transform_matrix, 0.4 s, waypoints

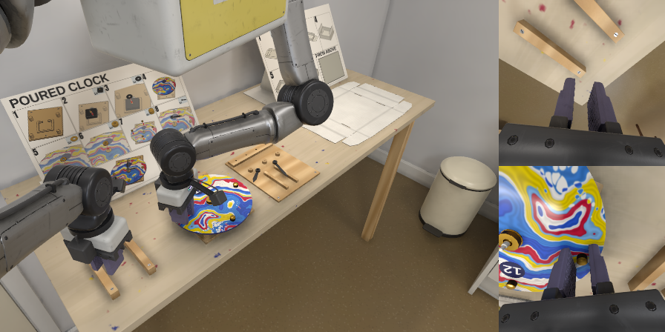R 23 76 44, 0 0 -100, -29 96 0, 20. L 19 271 95, 0 0 -100, -96 -29 0, 20. Base. Camera -399 448 624, 43 -65 -63, -83 -56 1
right matrix: -0.956 -0.293 -0.005 0.023 -0.293 0.956 0.000 0.076 0.005 0.001 -1.000 0.044; gripper: 0.020
left matrix: 0.293 -0.956 0.000 0.019 -0.956 -0.293 0.000 0.271 0.001 0.000 -1.000 0.095; gripper: 0.020
base: 0.000 0.000 0.000

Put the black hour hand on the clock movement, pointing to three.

right matrix: -0.958 -0.259 -0.121 0.021 -0.258 0.966 -0.018 0.025 0.121 0.013 -0.993 0.076
left matrix: 0.290 -0.957 0.001 0.019 -0.957 -0.290 0.000 0.271 0.000 0.000 -1.000 0.095
